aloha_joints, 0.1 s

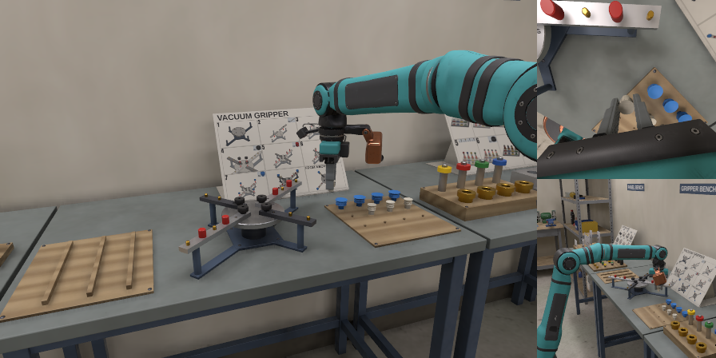R joints 1 12 86 0 82 128, 784 -12 97, 0 0 -100, 78 -63 0, 24. Camera -25 487 412, 89 -35 -30, -37 -93 -2
[0.014, 0.215, 1.495, -0.005, 1.430, 2.239, 0.22]

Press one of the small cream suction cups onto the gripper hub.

[-0.061, 0.276, 1.375, -0.001, 1.488, 2.140, 0.00]
